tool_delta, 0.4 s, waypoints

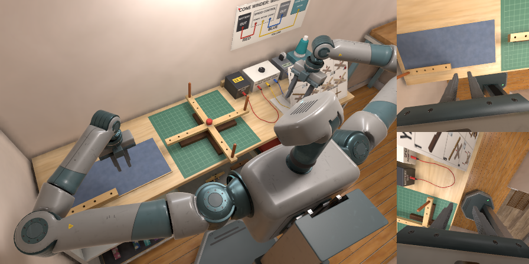R 449 852 832, -11 99 -9, 64 0 -77, 60. L -264 910 520, 2 100 0, 87 -1 50, 29. Base. Camera 1101, 2 80 60, 100 -3 0

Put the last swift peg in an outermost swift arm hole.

R500500500 L504330506501500500500 B500500500
